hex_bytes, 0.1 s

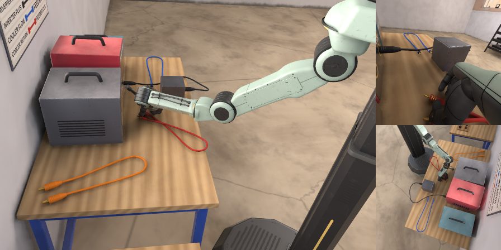R -124 916 1260, -30 91 27, 65 -1 76, 13, tips 22 33 129, 23 79 130, 8 53 90, -13 48 79. Base. Camera 1725, 5 61 79, 100 -8 0

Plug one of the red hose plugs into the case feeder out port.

7FD81C8067F67E581CE1D800800800800800800800800800800800800800800800
